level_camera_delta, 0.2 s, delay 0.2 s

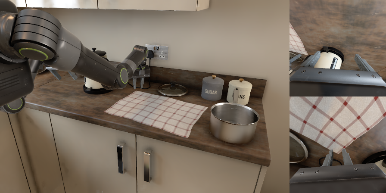R -37 449 1132, -7 96 27, -97 0 -26, 28. L -409 382 1086, 35 88 32, -87 18 46, 110. Camera 500, 0 41 91, 100 0 0

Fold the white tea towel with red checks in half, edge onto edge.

R499506506500500500500 L500500500
